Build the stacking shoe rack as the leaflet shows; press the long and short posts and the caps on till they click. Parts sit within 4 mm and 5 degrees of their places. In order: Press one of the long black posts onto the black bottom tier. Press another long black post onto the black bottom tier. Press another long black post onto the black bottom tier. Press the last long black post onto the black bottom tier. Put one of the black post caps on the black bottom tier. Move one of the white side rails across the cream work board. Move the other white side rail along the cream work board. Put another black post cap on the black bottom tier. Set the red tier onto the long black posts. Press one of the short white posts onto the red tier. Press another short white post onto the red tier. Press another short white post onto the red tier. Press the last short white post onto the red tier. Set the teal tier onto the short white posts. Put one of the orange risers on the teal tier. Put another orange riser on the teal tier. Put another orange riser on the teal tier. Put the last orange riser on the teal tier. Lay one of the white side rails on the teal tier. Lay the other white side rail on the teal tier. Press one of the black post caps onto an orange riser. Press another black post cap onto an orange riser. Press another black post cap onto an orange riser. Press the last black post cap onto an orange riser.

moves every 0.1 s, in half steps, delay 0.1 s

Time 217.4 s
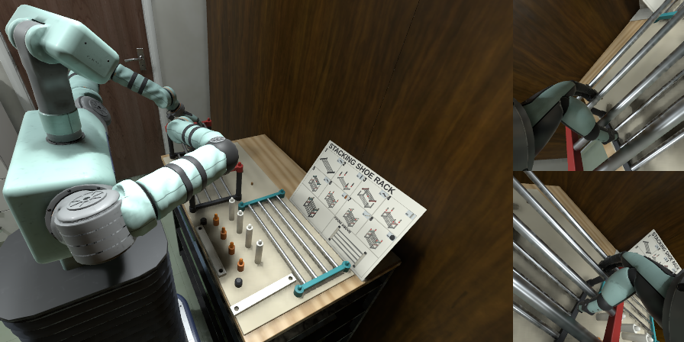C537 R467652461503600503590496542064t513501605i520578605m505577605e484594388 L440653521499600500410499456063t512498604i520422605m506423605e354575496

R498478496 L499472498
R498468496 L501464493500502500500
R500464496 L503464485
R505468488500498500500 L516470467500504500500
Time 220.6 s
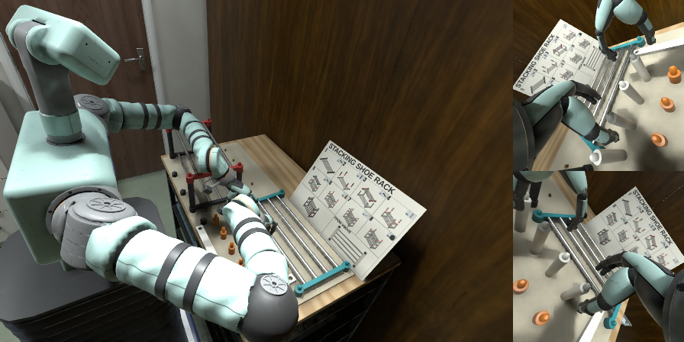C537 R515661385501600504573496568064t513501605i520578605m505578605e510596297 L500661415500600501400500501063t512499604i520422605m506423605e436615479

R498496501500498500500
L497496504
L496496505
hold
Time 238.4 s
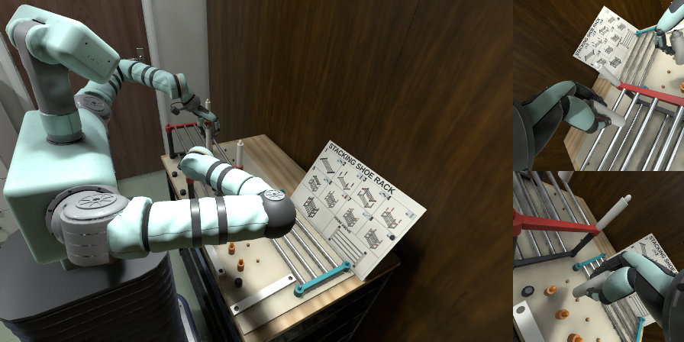C537 R480646419501600505564495576014t513525604i520552606m505552605e514593344 L463625474501600501400501491014t513475604i521447606m505449605e369580502

R457458525500494500500 L426490575500492500500
R458460524500494500500 L426492575500492500500
R458462524500494500500 L426492575502494499500
R455462526502494499500 L425494573503494501500
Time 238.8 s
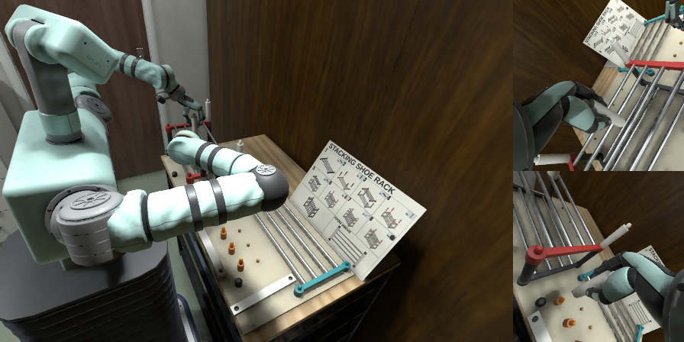C537 R471638425501600505561495579014t513525604i520552606m505552605e510585354 L446623491502600501401502486014t513475604i521447606m505449605e348564489

R454464529503494501500 L426496570501494502500
R454468529501492502500 L426496570500494500500
R454470529500492500500 L425498573500494500500
R456472528502494499500 L426502575501494502500
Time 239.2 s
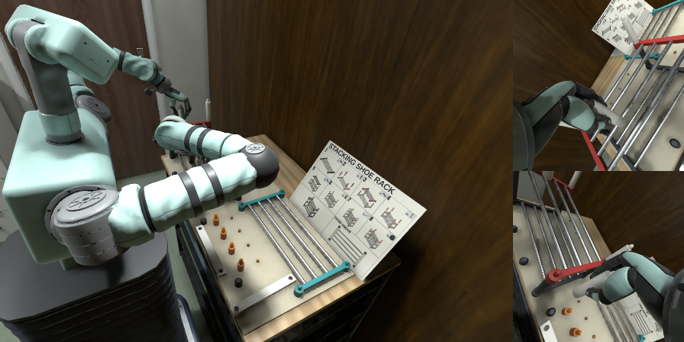C537 R461631432501600506557495582014t513525604i520552606m505552605e505579364 L430623507502600501402502481013t513475604i521447606m505449605e339558478

R461476525502494499500 L426504575501494502500
R467482519502494499500 L428504569503494501500i497513495m499509497
R474488516 L439510557502494499500
R480494510501496502500 L454514542
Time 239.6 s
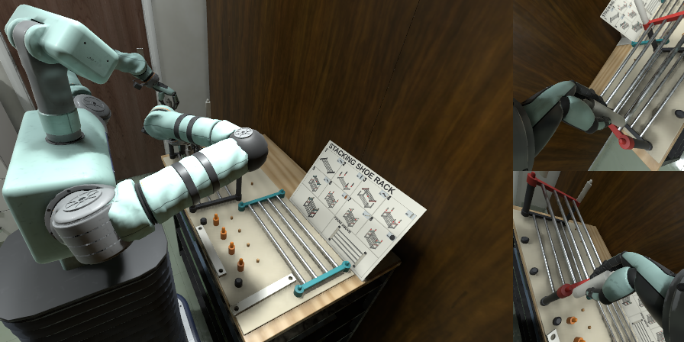C537 R453628438502600507554493584014t513525604i520552606m505552605e499576371 L415625523503600501403503476013t513475604i520447606m504449605e334560475

R488498506 L474516525501498502500
R495500503502498499500 L489514510501498502500
R497500499 L495506503
hold
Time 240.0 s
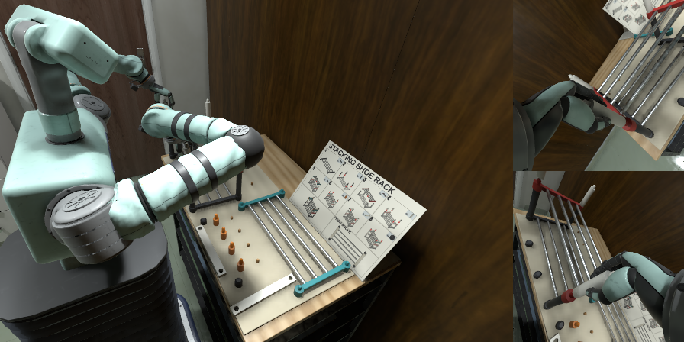C537 R451628439501600507552493585014t513525604i520552606m505552605e498577372 L411629527502600501403503475013t513475604i520447606m504449605e334561476

hold
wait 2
L500498496
R500498496 L502496495
L502496495
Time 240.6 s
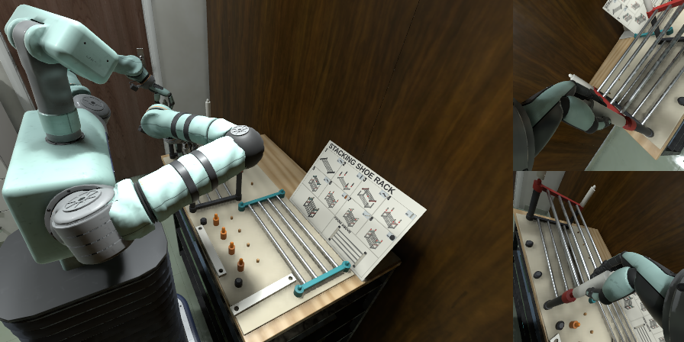C537 R451628439501600507552493585014t513525604i520552606m505552605e499577372 L411629527502600501403502475013t513475604i520447606m504449605e334561476

hold
R500496496
hold
hold
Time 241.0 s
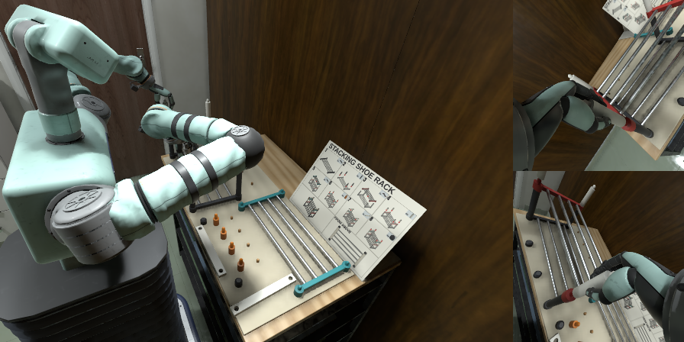C537 R451628439501600507552493585014t513525604i520552606m505552605e499577372 L411629527502600501403502475013t513475604i520447606m504449605e334561476

R500500496 L498494496501498497500
R501502497503500501500 L495494496500498496500
R499508498 L496502497
R498514496 L498510496
R499518498502500499500 L500514496
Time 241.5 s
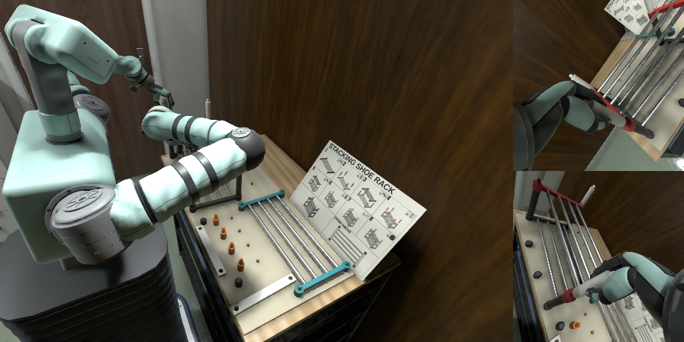C537 R452630439501600508552492585014t513525604i520552606m505552605e499579372 L411630527504600501403504474013t513475604i520447606m504449605e334561476

R498518496 L500516496
R498518496 L500518496
R498518496 L501516497
Rt501521492 L500510496
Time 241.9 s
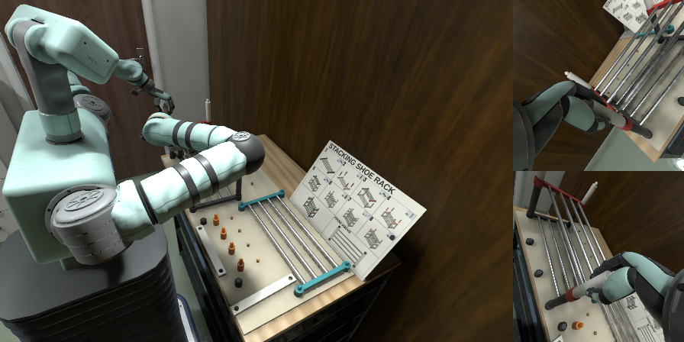C537 R451634439501600509552492585014t512525604i520551606m505552605e499581373 L411634527504600501403504474013t512475604i520447606m504449605e334562477

R499510498
hold
hold
R499502498t501516495i499491497m500492497 L499500498t501484495i498510497m501507497
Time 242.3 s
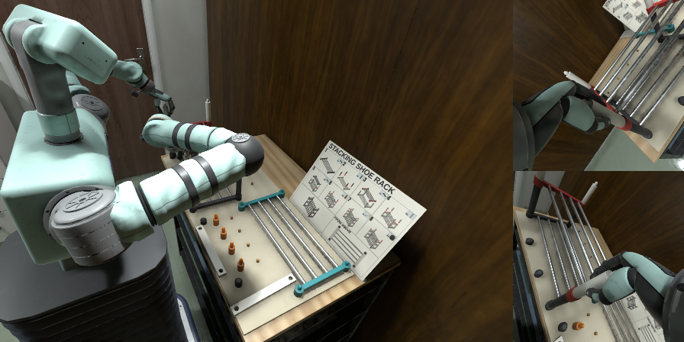C537 R451634439502600509552491585014t512525604i520551605m505552605e499582373 L411634527504600502404505474013t512474604i520448605m504449605e335562478

R499496498t500506499i500497499m500497499 L499494498t500494499i499504499m500502499
R499496498t500499500i500501500m500501500 L498494496t500501500i500499500m500499500
Rt500499500i499502500 Lt500501500i500499500
Rt500499500i499502500m500502500 Lt500501500i500498500m500498500
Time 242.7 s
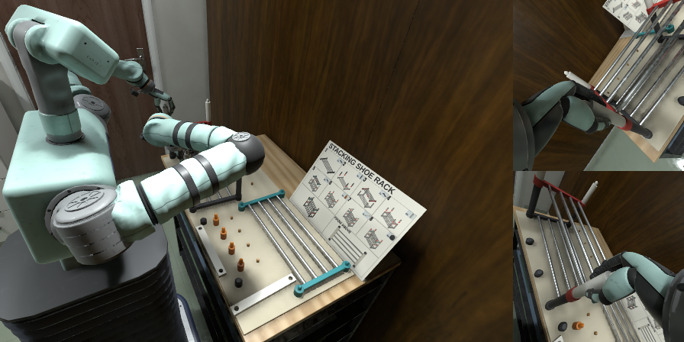C537 R452634439501600509552492585018t512523604i520553606m505554605e499581373 L411634527504600501403504474017t512476604i520445606m504447606e334562477

R498496496t500499500i500503500m500502500 L500492496t500502500i500498500m500498500
R498490496t500495500i500507500m500506500 L500482496t500505500i500495500m500493500
R500480496t500489500i500512500m500512500 L500470496t501510500i500490499m500487499
R498472496t501485500i500515500m500515500 L503454494t501515500i500486499m501484499
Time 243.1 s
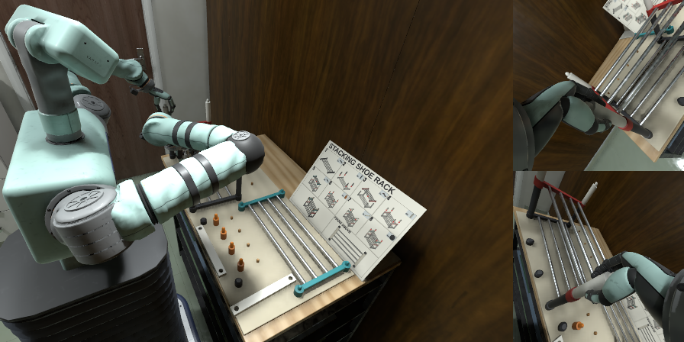C537 R451632439501600509552492585029t512518604i520560606m505560605e499580372 L411631526504600501403504474028t512481605i520440606m504440606e334561476

R499468498t501483500i500517500m500517500 L511446490t501517500i500483500m501483500
R504474495t501485500i500515500m500514500e503492494 L533450481500498500500t500516500i500485500m501485500
R512484489500502500500e508500489 L557458470t500510500
R528498481500506500500 L580472458e529498525
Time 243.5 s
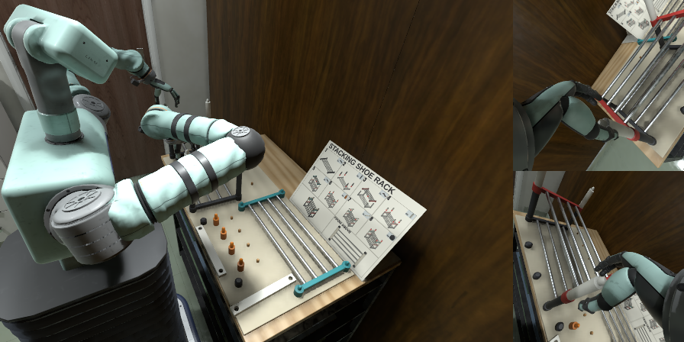C537 R452627438502600509553492585065t513500605i520578606m506578605e500577371 L418620523504600501404504473065t512499605i520422605m505422605e335559475

R543508475500506500500m500502500 L594484451500498500500e537506537
R555516471498508501500 L595492448
R564522467498510501500 L592496447499498498500
R566528463500508500500 L582500446499498498500
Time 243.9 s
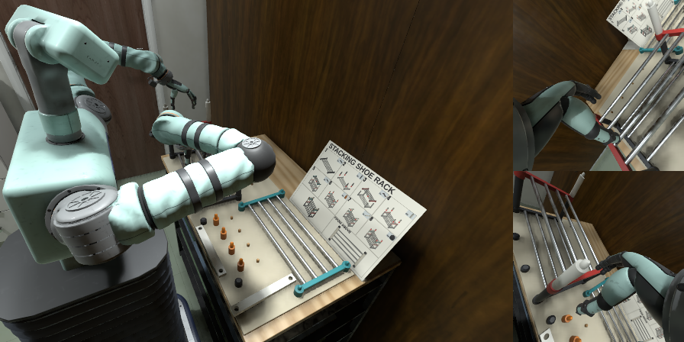C537 R464631432501600508558493581069t513498605i520580606m506580605e506581361 L439619513503600501404503472068t512501605i520421605m505420605e344561484

R568530462500508500500 L578504446
R568530462500510500500 L579506443499498498500
R569528464500510500500 L579508440
R570530461497508499500 L580510433500496500500
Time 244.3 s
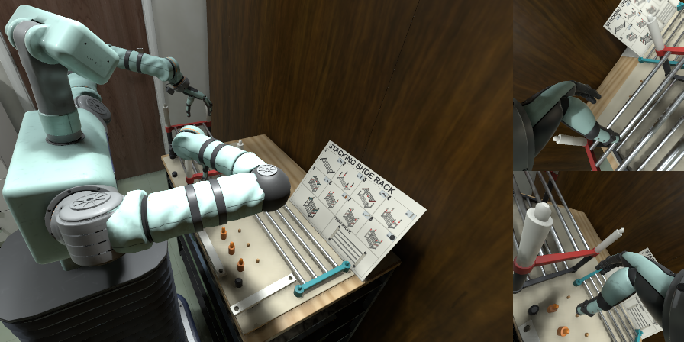C537 R480638425501600508563493577069t513498605i520580606m506580605e513587347 L456621501503600501404503471068t512501605i520421605m505420605e356572496

R569534459497508499500 L579510427
R569534459500510500500 L575510423502496499500
R567532460500510500500 L570514418502494499500e603544521
R566532461500508500500 L567516413500494500500e611538510
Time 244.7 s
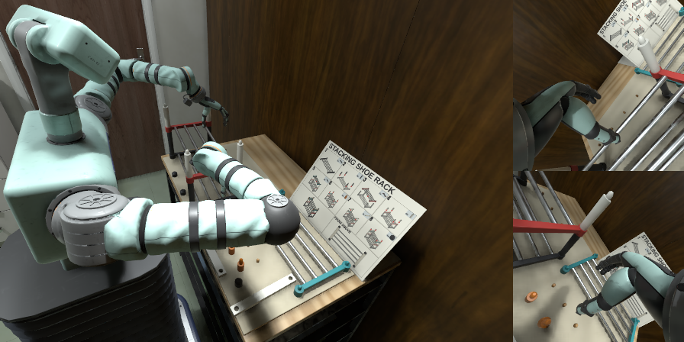C537 R496646417501600507568494573069t513498605i520580606m506580605e516593332 L473624485502600501405503468068t512501605i520421605m505420605e378586504

R566534461500508500500 L566516411500494500500
R566536461500510500500 L567518413500494500500
R566532461499510498500 L569520417500494500500
R566532461499508498500 L570522423500494500500
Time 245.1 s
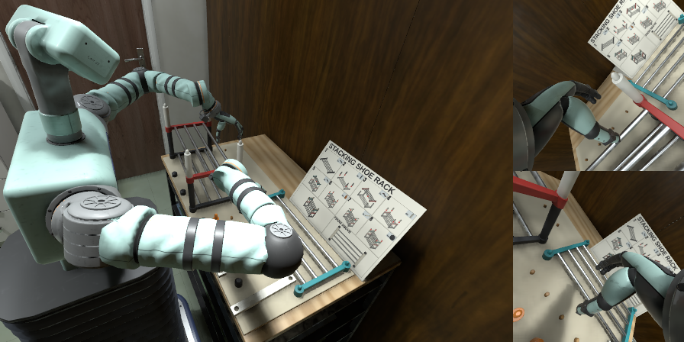C537 R510654409502600506573494568069t513498605i520580606m506580605e516598320 L489629467501600501407502463068t512501605i520421605m505420605e404593502

R564534462500508500500 L572522426500496500500
R566534461500510500500 L577528431500496500500
R566532461500510500500 L581534435500494500500
R564532462500510500500 L581540440499494498500
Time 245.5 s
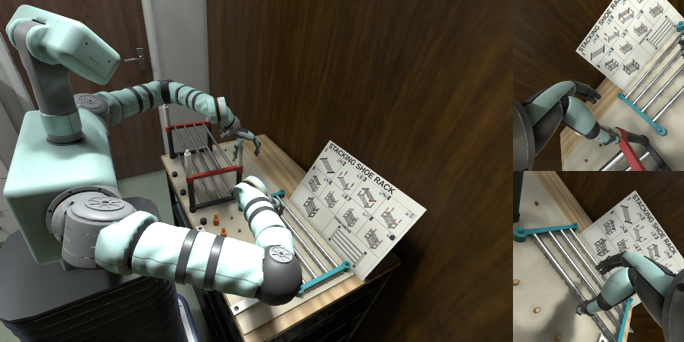C537 R525662401502600506577495563069t513498605i520580606m506580605e514601311 L506636452500600502409501459068t512501605i520421605m505420605e427598491

R566530461500510500500 L576546442499494498500
R565530464499510498500 L571556450499494498500
R565532464499510498500 L565566455499494498500
R565532464500510500500 L556580464499496498500
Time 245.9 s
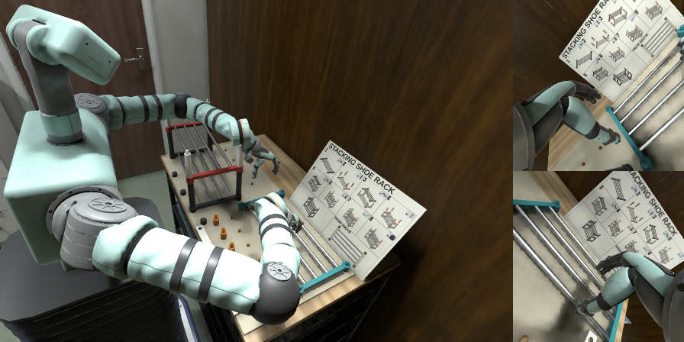C537 R541670392502600505582495557069t513498605i520580606m506580605e513604307 L523648440499600501411500455068t513501605i520421605m505420605e442606476

R562532463500512500500 L548590471499496498500
R558530468499510498500 L535598480499494498500
R550526471499508498500 L523598488
R542522476499508498500e502506508 L512586496499496498500
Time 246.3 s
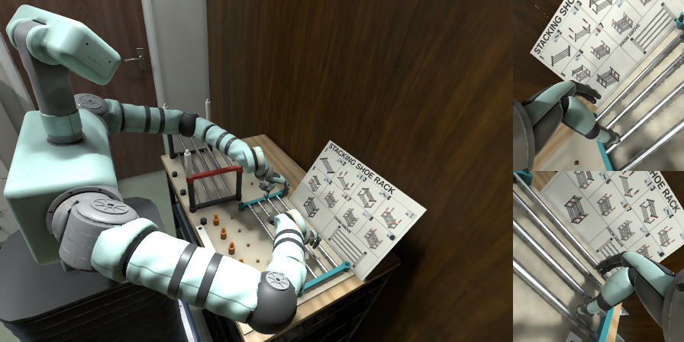C537 R554677385502600505586496551069t513498605i520580606m506580605e512607305 L532669435499600501412500452068t512501605i520421605m505420605e447617464

R531518482499508498500 L501568502
R519510488 L497548504
R510506493500502500500 L496532502500498500500
R504502498 L496516502
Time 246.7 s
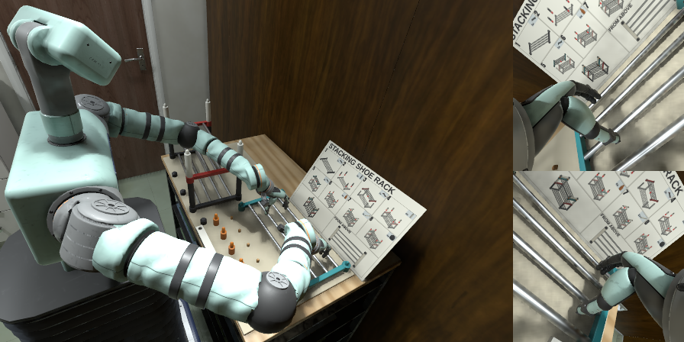C537 R560681382502600504588496548069t513498605i520580606m506580605e512608306 L533681434499600501413500451068t513501605i520421605m505420605e447622459

hold
hold
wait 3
R495496503 L495498503
R495494503 L494498505
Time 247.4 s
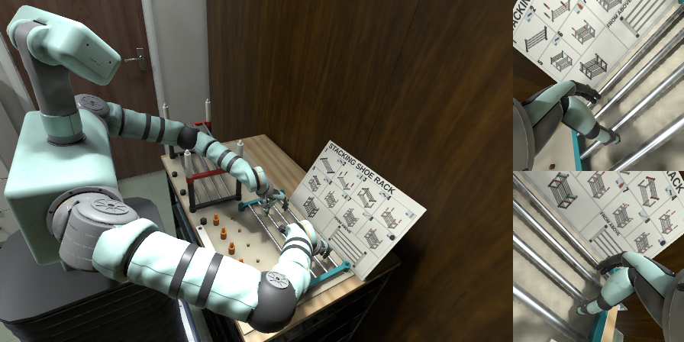C537 R560681382502600504588496548069t513498605i520580606m506580605e512608306 L533682435499600501413500450068t512501605i520421605m505420605e447623459

L495496503
hold
hold
R500504500 L498500501
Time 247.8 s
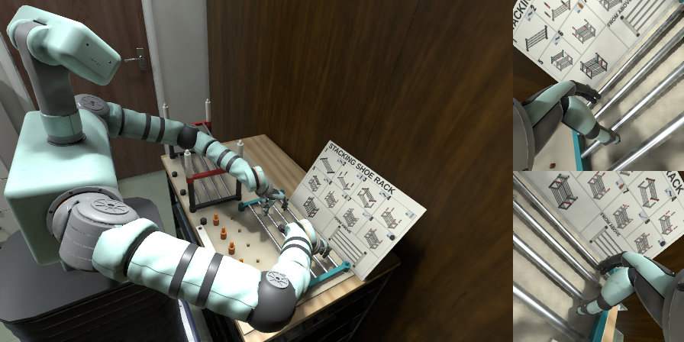C537 R560681382502600504588496548069t513498605i520580606m506580605e512608306 L532682435499600501413500450068t512501605i520421605m505420605e446623460

R503512501 L500506500499502498500e503498494
R501522502498500501500 L500518500
R498528501 L497526499
R498524501499502498500 L496524500
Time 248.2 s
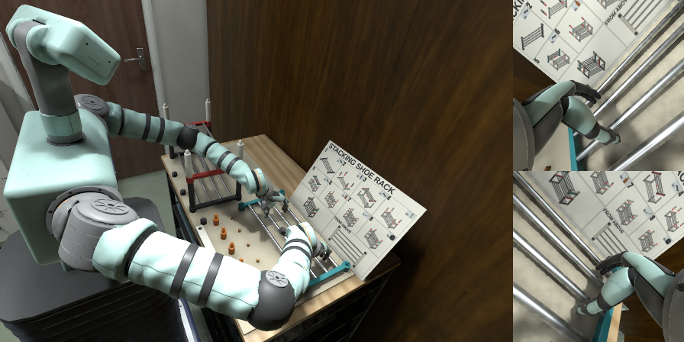C537 R560686382501600503588497548069t513498605i520580606m506580605e512611308 L533686435499600501413500451068t512501605i520421605m505420605e446624458

R496516502 L497514499
L497506499
R497498499
hold
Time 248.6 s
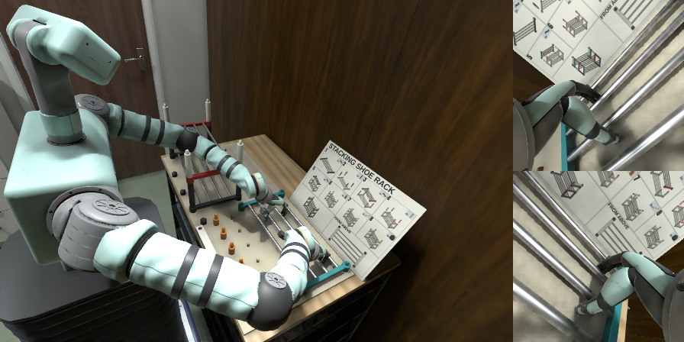C537 R560689382502600504588496547069t513498605i520580606m506580605e512613309 L533689435499600501413500451068t512501605i520421605m505420605e446625457

hold
R497498499500498500500t500503500i500499500m500497500 L496500502500498500500t500498500i500503500m500503500
R496500500t500508500i500493500m500492500 L496502502t500492500i500509500m500509500
Rt500512500i500490500m500488500 L496500502t500489500i500512500m500512500
Rt500512500i500490500m500488500 Lt500489500i500512500m500512500
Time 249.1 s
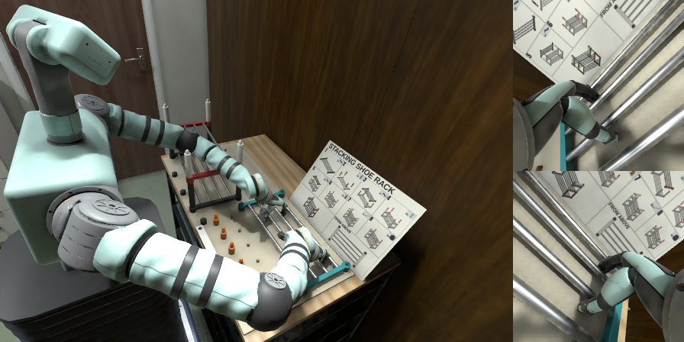C537 R560689382502600504588496548055t513505605i520574606m506573605e512613309 L533690435499600501413500450054t513495605i520429605m505428605e446626457

Rt500510500i500490500m500495500 Lt500490500i500501500m500505500
Rt500498500i500501500m500498500 L496496500498500501500t500502500i500498500
Rt500503500i500501500 Lt500498500i500502500
R497494499t500508499i499499499m500496499 L496494502500500500500t501494499i500507499m500503499
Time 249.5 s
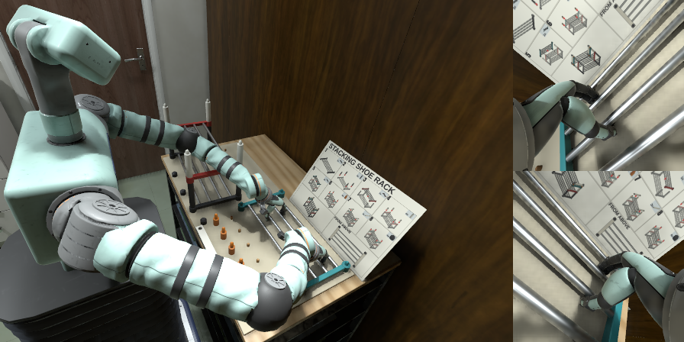C537 R560689382502600504588496548049t513508605i520571606m506568606e512613309 L533690435499600500413499450049t513492605i520430605m505432605e446626457

R497484499t500510499i499497499 L496484502t501491499i500506500m500504499
R498468501t500509499i500495499m500495499 L498466501t500491499m500505499
R496444500t500509499i500494500m500494499 L498442501t500491499i499505500m500505499
R493424499500502500500 L498422505500502500500i499506500e507462521
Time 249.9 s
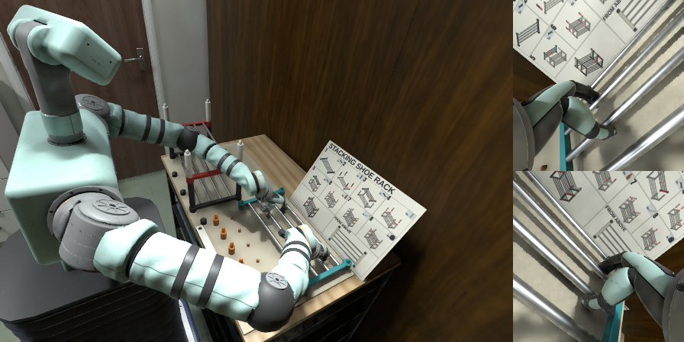C537 R560683382502600504588496548044t513511604i520570605m506567605e512609307 L533683435499600500413499450045t513490604i520431605m505433605e446623459

R492412502500504500500 L501408506500504500500e508454523
R494408505500504500500 L502406508500504500500e507454521
R497406506500504500500 L503406510500504500500
R498406510500504500500 L506406511500504500500
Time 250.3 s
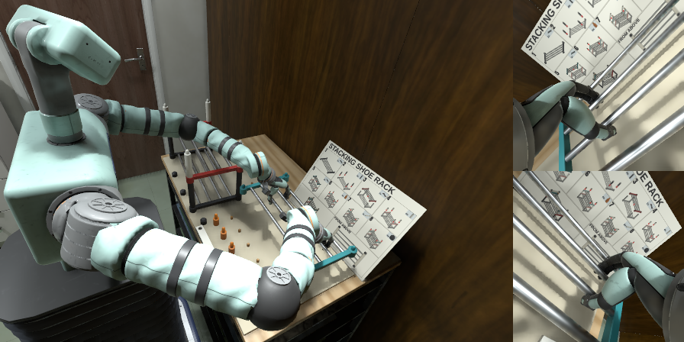C537 R560664383503600504589496545044t513511604i520569605m506566605e513599304 L534664436499600501412500453045t513491604i520432606m505434605e447613465

R501408515 L506406515500504500500
R504410521500502500500 L505410522
R505416531500504500500e508464528 L506420533500504500500
R504426543500504500500e510468540 L506430546
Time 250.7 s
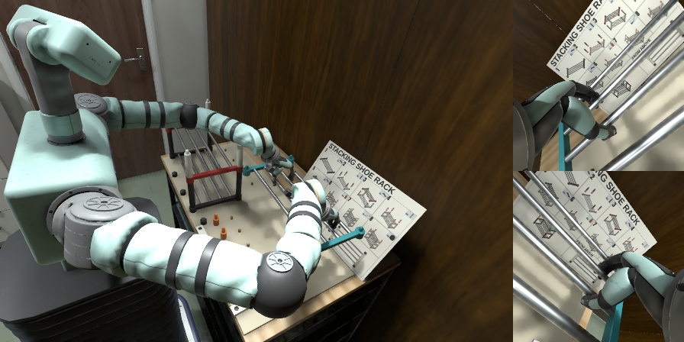C537 R561646387503600504590496543044t513511604i520569605m506566605e513590306 L536646441499600501410500455045t513490604i520432606m505434605e448604468

R504448559e512484557 L507450562500502500500
R501468572500502500500e512494570 L505470574500502500500
R491482577500504500500 L493482582500504500500
R477484577 L480484583500504500500
